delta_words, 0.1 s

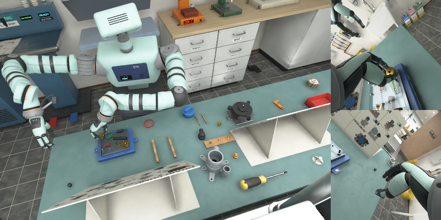R -518 584 399, 0 100 0, 25 0 -97, 35, tips 12 16 105, 18 63 105, 3 63 106. L -360 681 479, 1 100 -1, 85 0 53, 11, tips 17 -25 104, 17 -55 104, 3 -41 104. Base. Camera 738, -6 74 67, 100 8 0

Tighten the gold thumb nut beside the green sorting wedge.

R left 1 tipaway 0 close 1t500500500i500500500m500500500 L left 5 away 4 tipaway 1 cw 16 close 11t499464480i499525488m501508495 B500500500
